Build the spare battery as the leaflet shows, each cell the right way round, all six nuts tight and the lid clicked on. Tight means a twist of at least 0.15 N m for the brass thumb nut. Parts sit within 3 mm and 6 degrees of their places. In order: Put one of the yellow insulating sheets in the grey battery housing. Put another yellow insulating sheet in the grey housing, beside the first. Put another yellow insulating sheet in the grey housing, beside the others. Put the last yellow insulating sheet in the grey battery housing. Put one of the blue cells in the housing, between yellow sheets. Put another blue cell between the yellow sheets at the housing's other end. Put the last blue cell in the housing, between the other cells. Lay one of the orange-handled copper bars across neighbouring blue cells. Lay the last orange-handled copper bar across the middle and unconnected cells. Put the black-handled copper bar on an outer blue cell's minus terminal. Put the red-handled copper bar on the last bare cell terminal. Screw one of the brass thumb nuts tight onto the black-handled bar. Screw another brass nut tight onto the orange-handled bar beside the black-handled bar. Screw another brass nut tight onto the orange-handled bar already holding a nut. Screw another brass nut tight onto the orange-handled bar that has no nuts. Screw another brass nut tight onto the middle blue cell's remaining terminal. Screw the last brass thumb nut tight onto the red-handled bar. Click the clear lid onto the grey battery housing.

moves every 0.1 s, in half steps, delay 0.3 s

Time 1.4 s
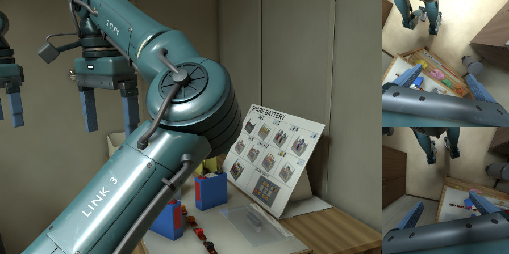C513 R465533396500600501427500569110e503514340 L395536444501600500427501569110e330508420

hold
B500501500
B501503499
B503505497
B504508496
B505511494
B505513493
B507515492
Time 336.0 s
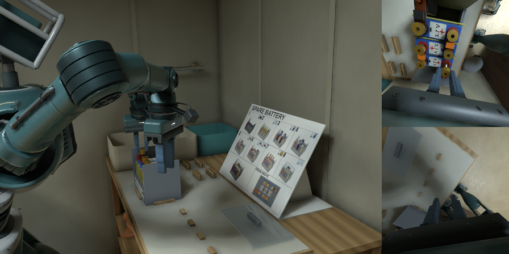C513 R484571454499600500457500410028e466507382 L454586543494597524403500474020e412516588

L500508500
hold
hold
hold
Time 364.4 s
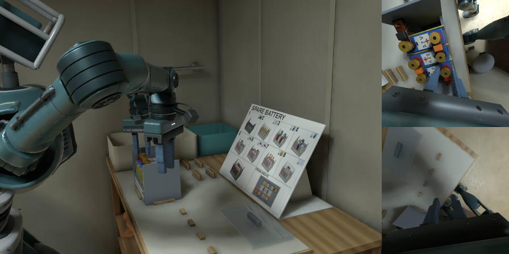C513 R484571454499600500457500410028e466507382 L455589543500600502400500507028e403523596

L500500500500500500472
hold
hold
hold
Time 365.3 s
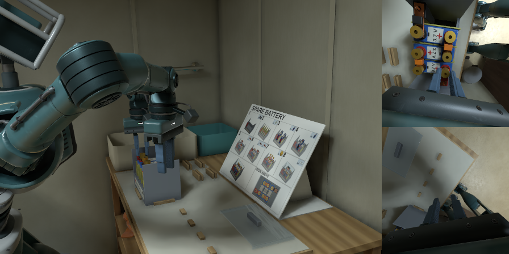C513 R484571454499600500457500410028e465507382 L455589543500600502402500479020e403523596

L501500501499604499500
L501500501500604500500e500506503
L501500501501604499500
L501500501500604500500
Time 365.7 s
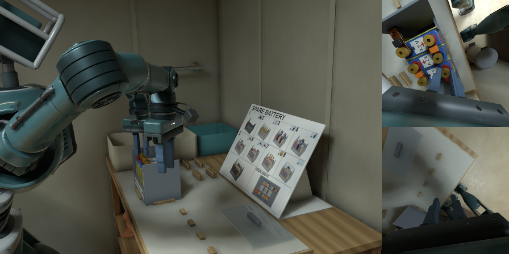C513 R484571454499600500457500410028e466507382 L454589543500600502413499549020e403525597

L501500501500604500500
L503500500500604500500e501506501
L503500500500604500500
L503500500500604500500
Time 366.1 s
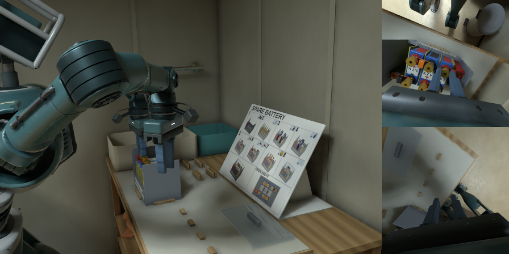C513 R484571454499600500457500410028e466507382 L454589543500600502474498597020e403528597

L503500500499604499500e499504501
L501500499499604499500
L501500499500604500500
L501500499500604500500
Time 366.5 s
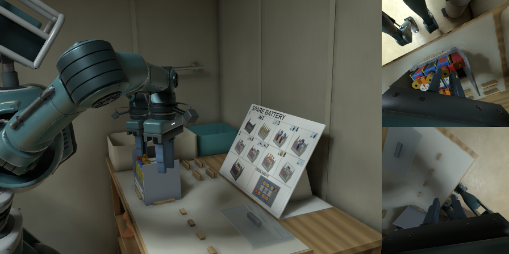C513 R484571454499600500457500410028e466507382 L454589543500600502551498586020e403529598

L501500499500604500500e500502500
L501500499499604501500
L500500500499604501500
L500500500499604501500
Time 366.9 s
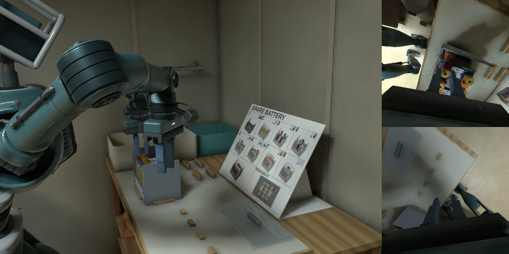C513 R484571454499600500457500410028e466507382 L455589543500600503597499524020e404530598

L499500499499604501500e503506500
L499500499500604500500
L499500499500604500500
L497500500499604501500e500504500
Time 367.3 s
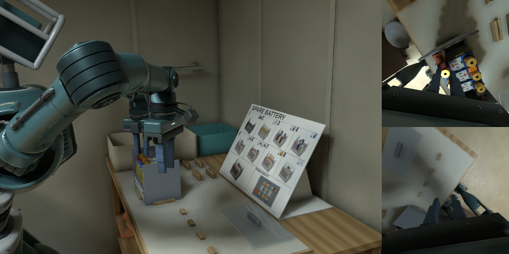C513 R484571454499600500457500410028e466507382 L455590543500600502585501447020e404532598

L499500501500604500500
L500500503500602500500
L500500503501598501500e501500499
L500500503501562501500
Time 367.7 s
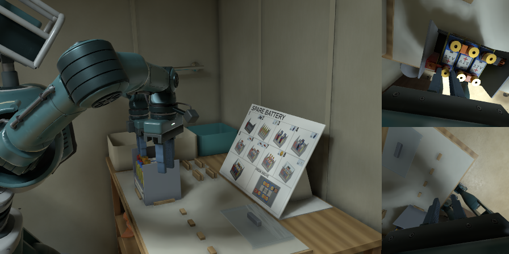C513 R484571454499600500457500410028e466507382 L455589543501600502523502403019e404534598

L499500501500524500500
hold
hold
L500500503500500500515
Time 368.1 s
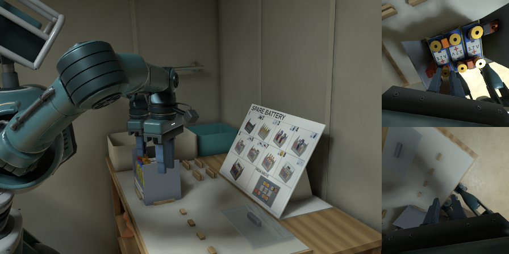C513 R484571454499600500457500410028e465507382 L455590543500600502477502403020e404534598

L500500503500500500508
hold
hold
hold
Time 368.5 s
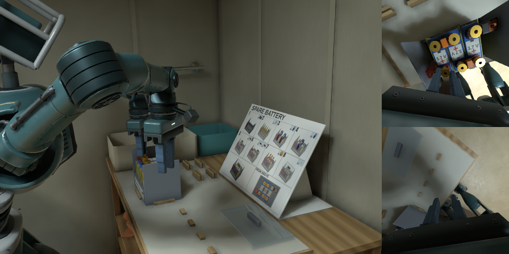C513 R484571454499600500457500410028e465507382 L454589543500600502476502403025e403534598

hold
R508494503500488500500 L500482500
R523494506500474500512 L500464508500494500500
R545514515501448499500 L498456535500476500500
R565540521501424499500 L495456566500454500500
R577554525501410499500e541530539 L493466590500438500500
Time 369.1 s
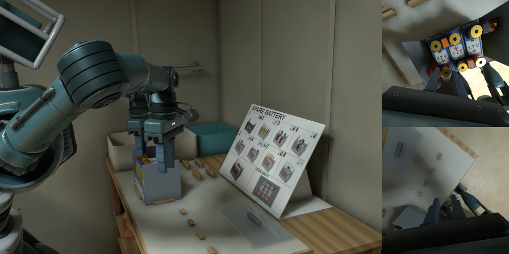C513 R485570454499600500460500408028e466507382 L454588543500600502476502403028e403533599

R580556525501404499500e539530543 L493482602500432500500
R583556525501400499500e539536543 L492486606500428500500
R585556527501400499500e538544544 L490486607500428500500
R583558525501402499500e533542549 L492486606500428500500
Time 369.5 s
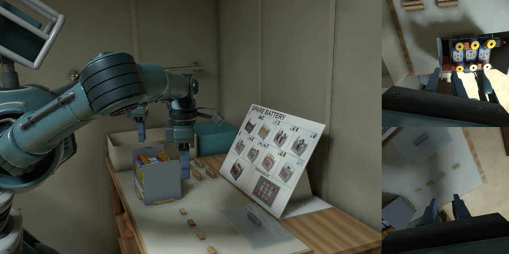C513 R500579459500600500521500402040e475514391 L453578559501600501514501401028e390532603

R583558525503402497500 L493488607500428503500
R583558525503402497500 L492488606500430503500
R583558525501402499500 L492488606501430501500
R579554524501406499500 L493486602500430500500
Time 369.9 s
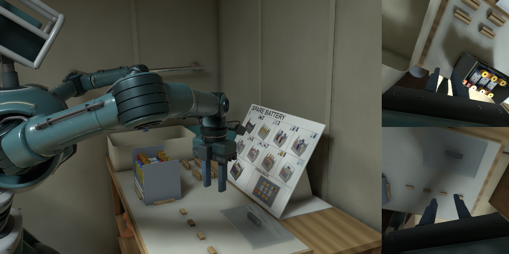C513 R518591464500600500582500443040e483524402 L452575583501600500565500424028e379534605

R572552522500414497500 L493488593500436500500e492494500
R548544515500442497500 L493492571501452501500
R524532507501472499500 L497494545503468500500
R511518503501490499500 L498496521503484500500
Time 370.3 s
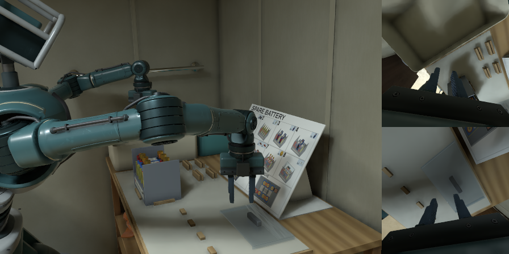C513 R536603470500600500599500512040e488536416 L450572606500600499595500468028e376534606

R504508501 L500498506
R501504501501498499500 L501500501
hold
R500500500500500500500
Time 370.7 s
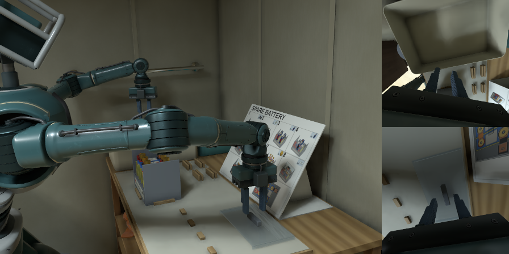C513 R541609471501600500595499533040e488540419 L449571614500600500599500489028e376534606

hold
hold
R500512500
R500524500
R499530499499500499500
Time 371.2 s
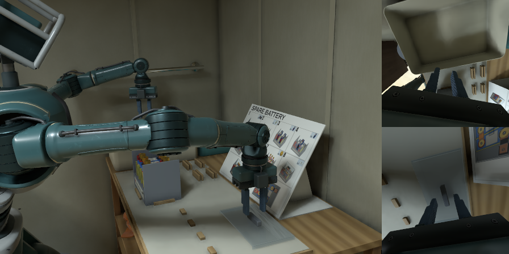C513 R541610472501600500594499533040e488540419 L449571614500600500599500488028e376534606

R499528499
R500518500
R500506500
hold
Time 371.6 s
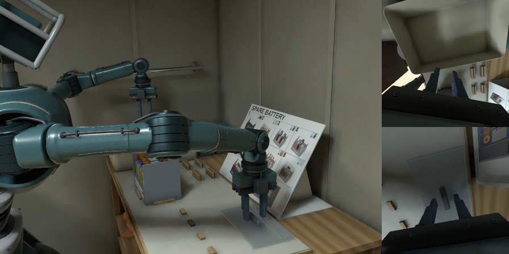C513 R541616471502600500594498533040e488543420 L449571614500600500599500488028e376534606

R500498500500502500460
hold
R500500500
hold
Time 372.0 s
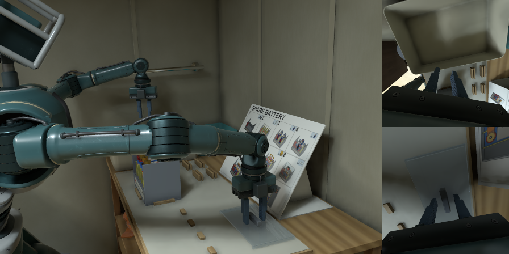C513 R541616471502600500594498533040e488543420 L449571614500600500599500488028e376534606

hold
hold
hold
hold
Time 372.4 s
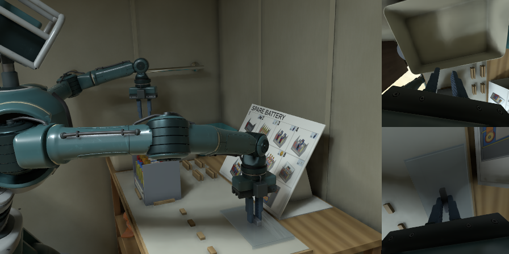C513 R541616471502600500595498533013e488543420 L449571614500600500599500488028e376534606

R500484500
R499464501
R496436507
R490416510
R480408520
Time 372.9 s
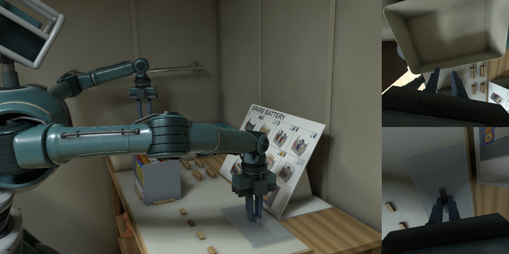C513 R541613471502600500595498533013e488541419 L449571614500600500599500488028e376534606

R469408528e493444504
R457418539
R447430546
R438446554500498500500
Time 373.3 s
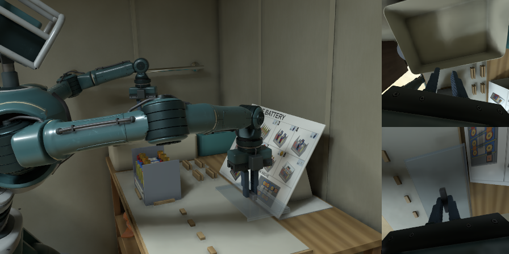C513 R536593476502600500595498532013e487530418 L449571614500600500599500488028e376534606

R433458560
R428468564
R426474564
R426478564
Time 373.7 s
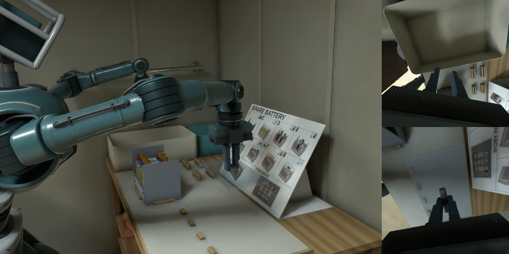C513 R523581487502600500594498533013e485522421 L449571614500600500599500488028e376534606

R426478564
R426478567e485476548
R427478566
R426480564
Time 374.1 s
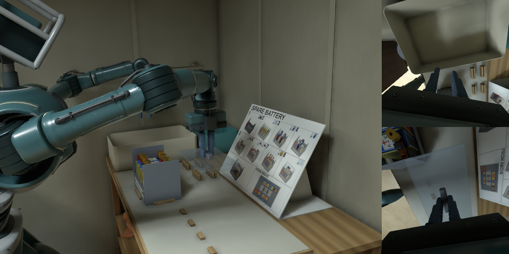C513 R506576502502600500594498533013e483518430 L449571614500600501599500488028e376534606

R426480564
R426478564
R427478566
R427482566
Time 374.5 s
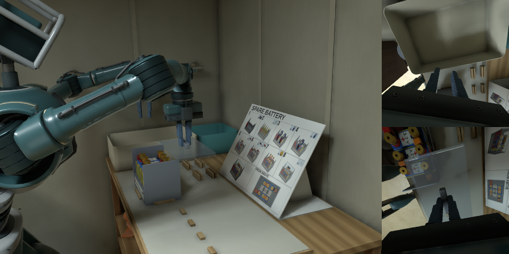C513 R490572516502600500594498533013e479514441 L449571614500600501599500488028e376534606

R427492563
R437520553501498501500
R451548542e482516542
R474550522
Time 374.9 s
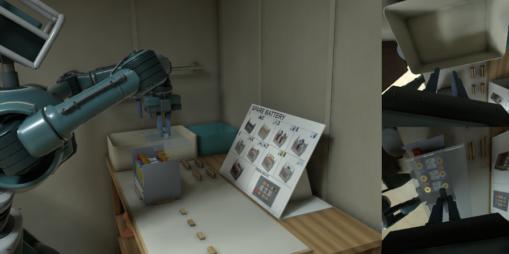C513 R475568529502600500594498533013e474512452 L449571614500600501599500488028e376534606

R491534508
R499520501
hold
R500502500
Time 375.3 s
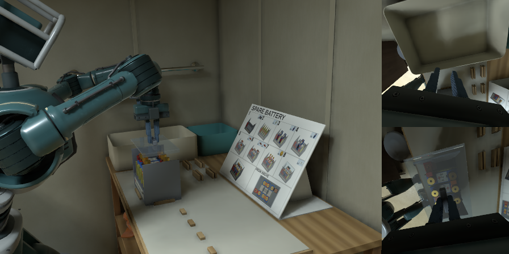C513 R466578536501600500594499534013e470515461 L449571614500600500599500488028e376534606

hold
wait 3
R499508499
R499514499500502500500
R499514499
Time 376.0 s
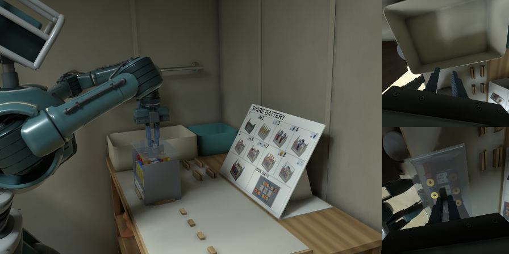C513 R466579537501600500594498534013e471516461 L449571614500600500599500488028e376534606

R500512500
R500510500
R500510500
hold
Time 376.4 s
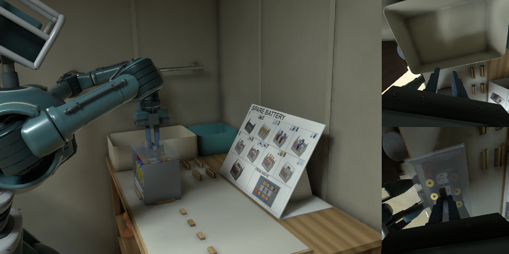C513 R466582536501600500594499533013e471517461 L449571614500600500599500488028e376534606

hold
hold
R500504500
R500510500
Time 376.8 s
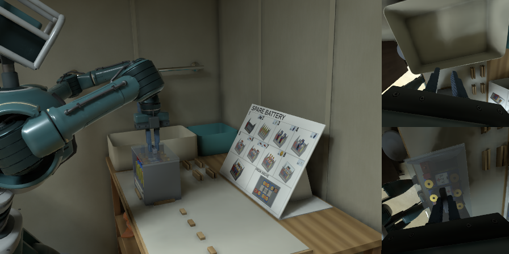C513 R466584536501600500594498533013e471518462 L449571614500600500599500488028e376534606

R500514500
R500518500
R500524500
R500526500
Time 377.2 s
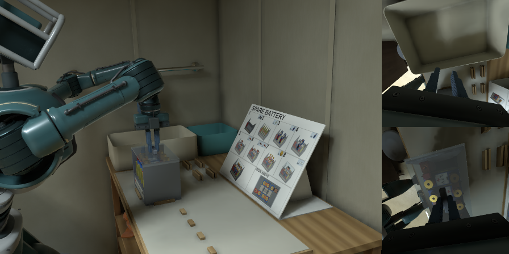C513 R466584536502600500594498533013e472518462 L449571614500600501599500488028e376534606

R499526499
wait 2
R499518499
R500510500
R500504500
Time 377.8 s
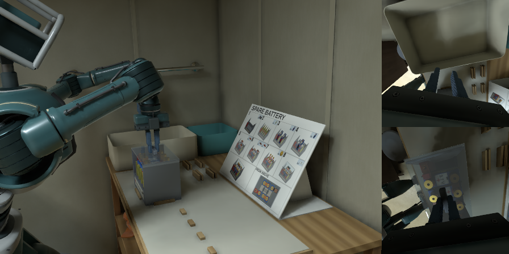C513 R466585536502600501594498533013e472519462 L449571614500600501599500488028e376534606

R500496500
hold
R500496500499500501500
hold
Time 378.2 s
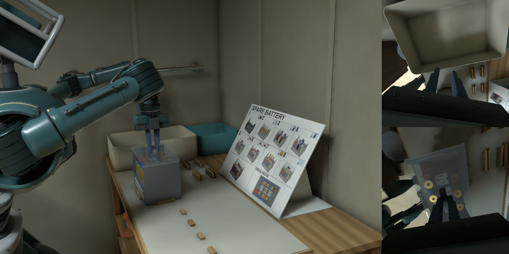C513 R466585536502600501594498533013e472518462 L449571614500600500599500488028e376534606

hold
hold
R500500500499500501521
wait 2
R499502499500500500500
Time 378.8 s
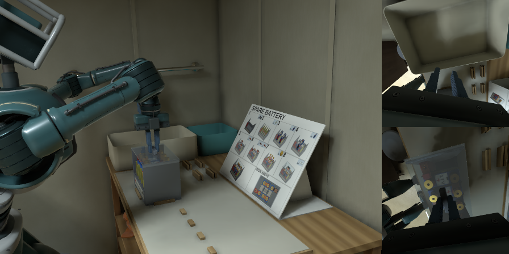C513 R466585536502600500594498533016e472518462 L449571614500600500599500488028e376534606

hold
hold
hold
R500488500
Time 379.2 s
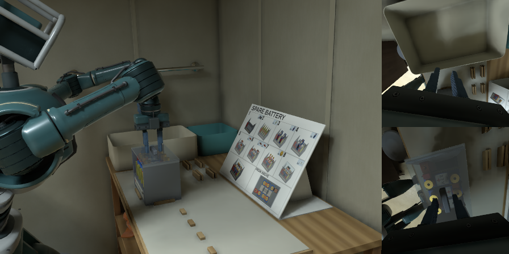C513 R466585536501600500594499533034e472518462 L449571614500600500599500488028e376534606

R500470500
R501448501
R501432501
R500424500
R501428499
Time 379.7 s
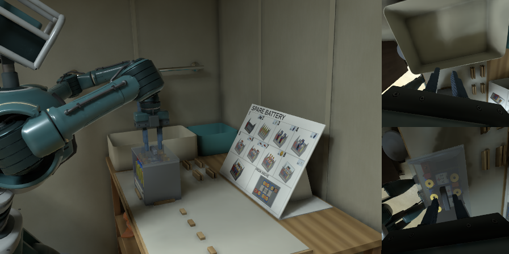C513 R466580536501600500594499533034e471516461 L449571614500600500599500488028e376534606

R503444500
R501464501
R499484501
hold
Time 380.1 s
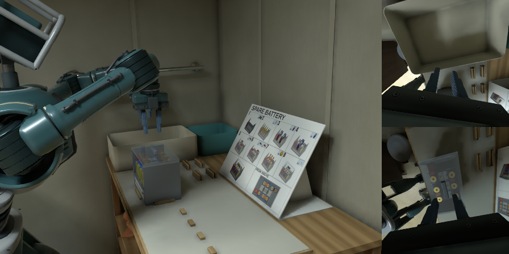C513 R466566536501600500594499533034e469511460 L449571614500600500599500488028e376534606

hold
hold
hold
hold
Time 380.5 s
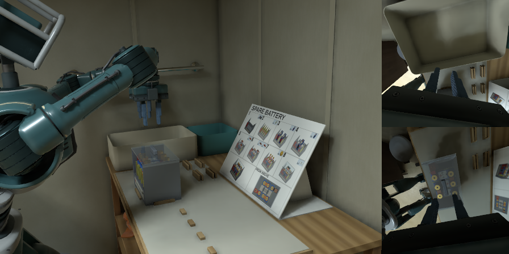C513 R466561536501600500594499533034e467509461 L449571614500600500599500488028e376534606

hold
hold
hold
hold
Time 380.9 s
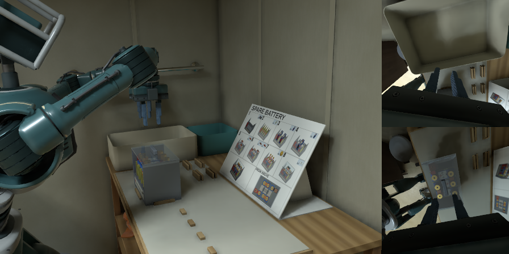C513 R466561536501600500594499533034e467509461 L449571614500600500599500488028e376534606

hold
hold
hold
hold
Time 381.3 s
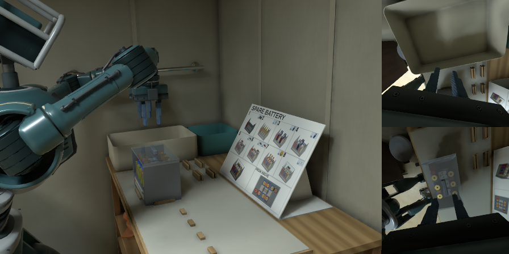C513 R466561536501600500594499533034e467509461 L449571614500600500599500488028e376534606

done
